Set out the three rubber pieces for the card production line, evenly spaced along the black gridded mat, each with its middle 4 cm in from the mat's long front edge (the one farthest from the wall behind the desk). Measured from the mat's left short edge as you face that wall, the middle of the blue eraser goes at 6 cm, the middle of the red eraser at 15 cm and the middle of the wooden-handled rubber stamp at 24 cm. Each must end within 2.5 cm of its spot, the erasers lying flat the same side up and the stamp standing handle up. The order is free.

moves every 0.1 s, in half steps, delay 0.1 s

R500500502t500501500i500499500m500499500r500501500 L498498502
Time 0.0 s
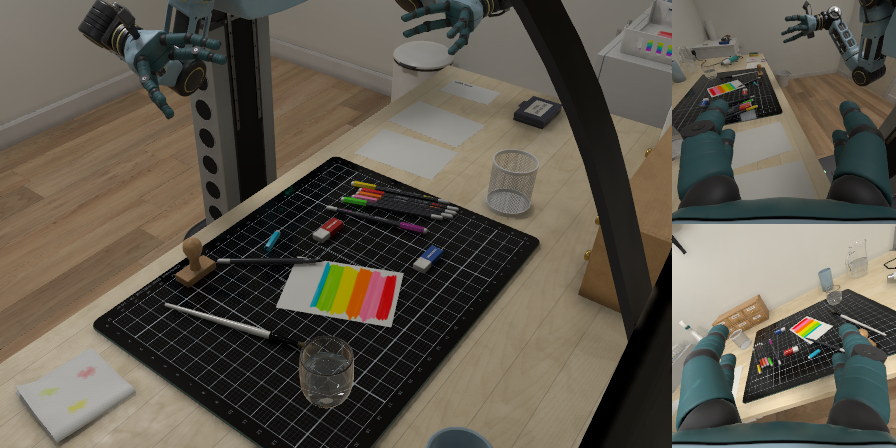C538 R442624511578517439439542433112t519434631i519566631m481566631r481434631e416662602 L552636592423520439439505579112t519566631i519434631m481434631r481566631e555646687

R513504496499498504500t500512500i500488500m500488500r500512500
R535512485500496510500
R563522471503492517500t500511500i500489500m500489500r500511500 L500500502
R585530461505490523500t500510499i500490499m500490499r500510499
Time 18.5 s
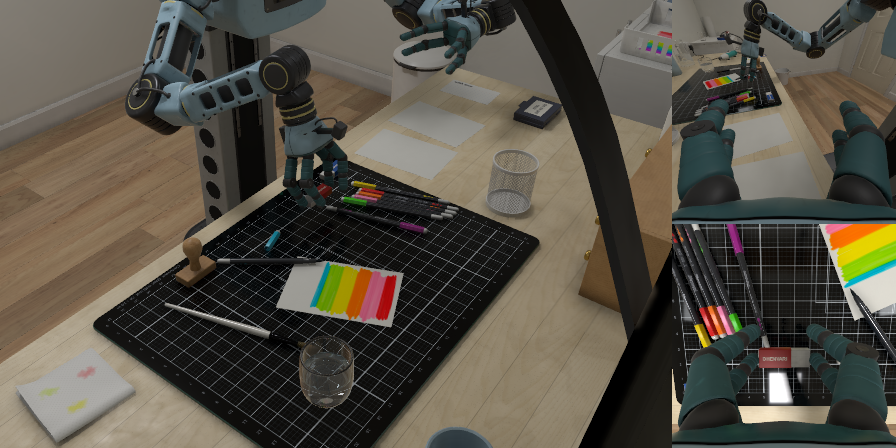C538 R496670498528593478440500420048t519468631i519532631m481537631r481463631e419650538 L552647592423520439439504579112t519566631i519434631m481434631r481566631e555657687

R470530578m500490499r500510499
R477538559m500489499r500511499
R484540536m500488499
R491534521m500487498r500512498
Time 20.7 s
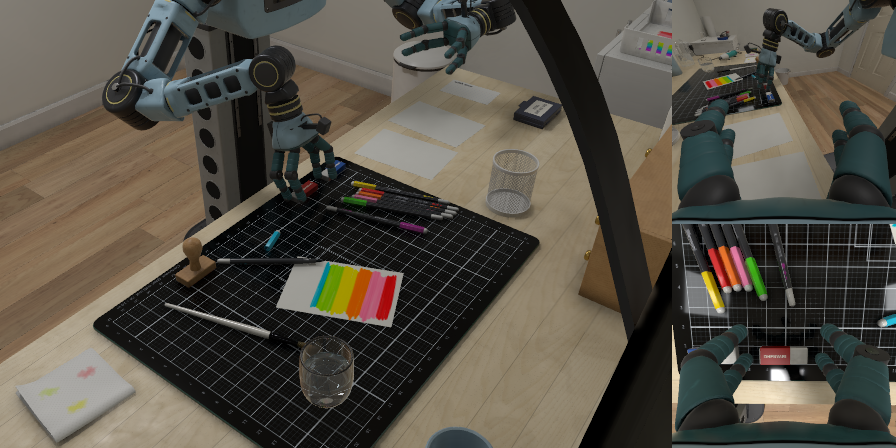C538 R491676512528594479441500420076t519454631i519546631m481545631r481455631e407651544 L552647591423520439439504579112t519566631i519434631m481434631r481566631e555657687

R447450427500530500500e481462479
R435464411500534500500
R428474404500536500500
R426478402500536502500
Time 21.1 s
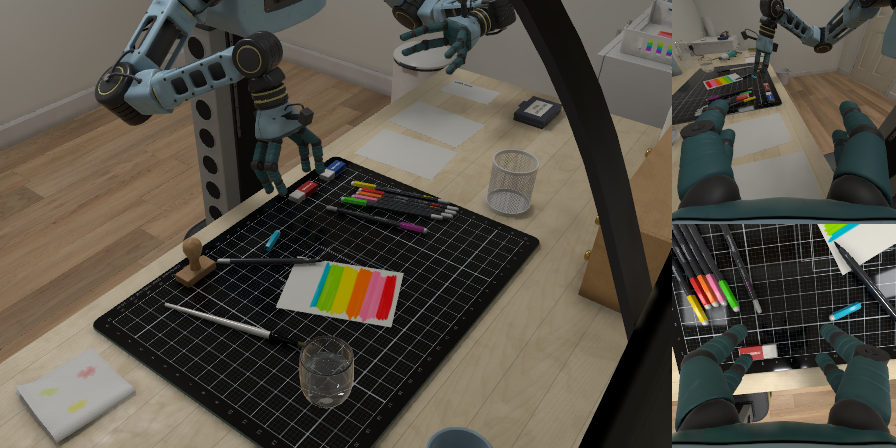C538 R483667501525594476429501429076t519454631i519546631m481546631r481454631e404646541 L552647592423520439439505579112t519566631i519434631m481434631r481566631e555657687

R426480400498536502500e495482491
R426480400498536502500e500482490
R426480400498538502500e502480486
R424480401498538502500e503474480
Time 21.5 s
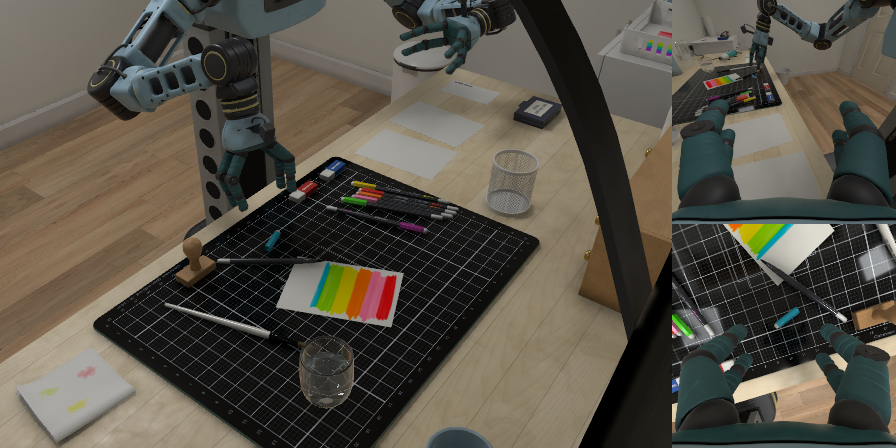C538 R470663484519594472416501445076t519454631i519546631m481546631r481454631e403643540 L552647591423520439439505579112t519566631i519434631m481434631r481566631e555657687

R428480404498536502500e503470478
R431480408498534502500e506468477
R438484416496528501500
R445488427496522501500
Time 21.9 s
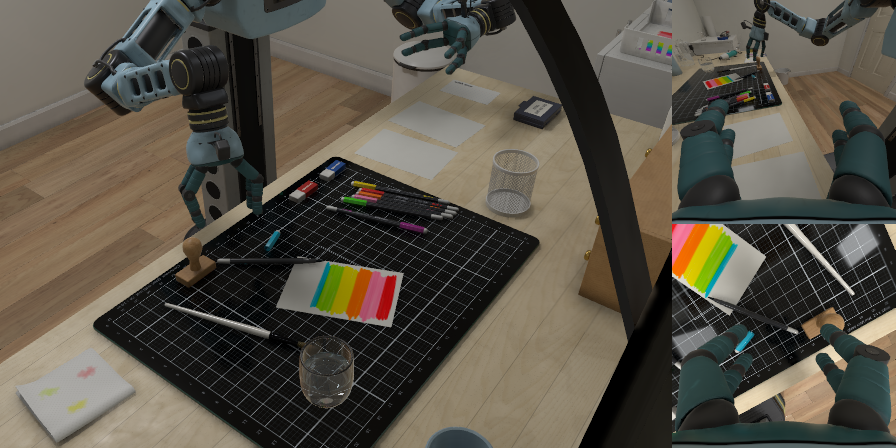C538 R457660467513594469407501464076t519454631i519546631m481546631r481454631e403638536 L552647591423520439439505579112t519566631i519434631m481434631r481566631e555657687

R455496440496514501500
R465502454
R478504472
hold
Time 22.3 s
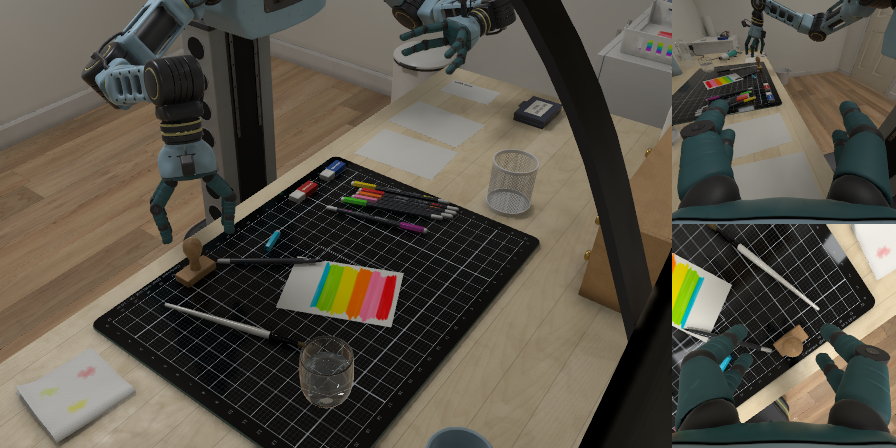C538 R449660455509594467403500474076t519454631i519546631m481546631r481454631e404633534 L552647591423520439439505579112t519566631i519434631m481434631r481566631e555657687

hold
hold
hold
R499520504t500511500i500489500m500488500r500512500
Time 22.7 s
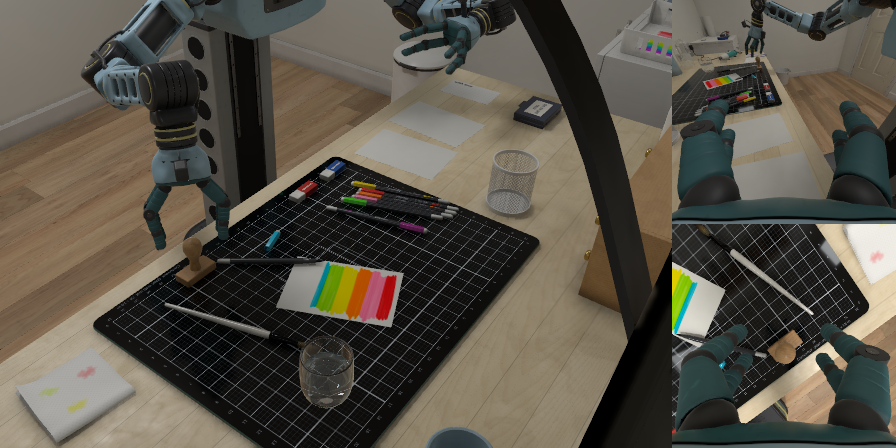C538 R448660453509594466403500474076t519454631i519546631m481546631r481454631e404633533 L552647591423520439439504579112t519566631i519434631m481434631r481566631e555657687

R497544504
R497560504t500511500i500489500m500488500r500512500
R497562504t500504499e504530515
R499552504t500515497i500477495m500477495r500523495
